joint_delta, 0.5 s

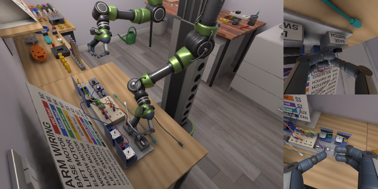R joints 8 -16 120 49 -92 55, 460 -156 1031, 58 16 -80, 34 -94 6, 18, tips 0 -18 129, 12 17 131, -12 17 131. L joints -19 -1 64 -71 -89 -8, 491 293 861, 63 51 -59, -48 85 24, 0, tips 0 8 128, 12 1 129, -12 -11 132. Torso joints 795. Base. Camera 722 606 1502, -43 -57 -70, -81 59 2

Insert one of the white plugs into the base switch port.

R499501499500500501501t500500500i500500500m500500500 L500503490501503505501t500486490i500508494m500516489 B500500500
